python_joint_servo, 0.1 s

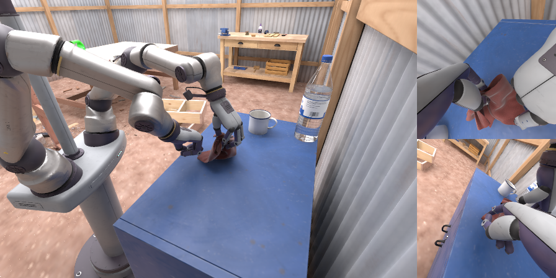R joints -13 26 101 11 29 -52, 520 -129 34, 1 1 -100, 61 79 2, 0, tips 36 86 104, 29 124 133, 6 27 83, -11 25 77. L joints -34 59 48 -18 58 3, 627 -79 71, -14 10 -98, -81 56 17, 0, tips 11 -49 135, 23 -58 139, 5 -71 138, -14 -74 134. Camera 658 -655 463, -11 83 -54, 99 12 -2
right.servo_j([-0.224, 0.458, 1.762, 0.197, 0.506, -0.911])
right.gripper.move(0.000)
right.move_thumb(0.036, 0.086, 0.104)
right.move_index(0.029, 0.124, 0.133)
right.move_middle(0.006, 0.027, 0.083)
right.move_ring(-0.011, 0.025, 0.077)
left.servo_j([-0.587, 1.032, 0.831, -0.310, 1.011, 0.045])
left.gripper.move(0.000)
left.move_thumb(0.011, -0.049, 0.135)
left.move_index(0.023, -0.058, 0.139)
left.move_middle(0.005, -0.071, 0.138)
left.move_ring(-0.014, -0.074, 0.134)

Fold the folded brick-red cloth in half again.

right.servo_j([-0.221, 0.468, 1.767, 0.206, 0.492, -0.923])
right.move_middle(0.005, 0.027, 0.083)
left.move_thumb(0.021, -0.078, 0.120)
left.move_index(0.021, -0.033, 0.127)
left.move_middle(0.005, -0.070, 0.138)
